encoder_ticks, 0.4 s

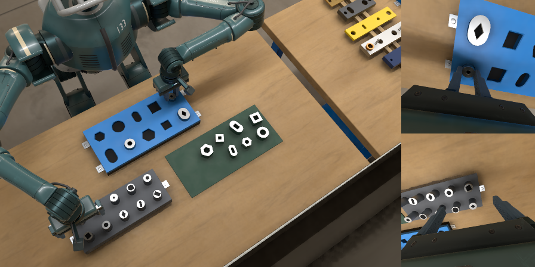R joints 106 43 -96 69 -81 98 -154, 556 -309 132, 0 0 -100, 1 -100 0, 110. L joints 103 45 -97 137 -82 85 -88, 290 134 48, 0 0 -100, 1 -100 0, 27. Torso joints 255. Base. Camera 882 -210 1253, -31 27 -91, 53 84 6
3252,2534,952,2838,1131,3167,299,110,3221,2559,946,3611,1114,3014,1049,27,255,0,0,2048

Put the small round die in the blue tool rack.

3252,2534,952,2838,1131,3167,299,110,3221,2559,946,3611,1114,3014,1049,53,255,0,0,2048
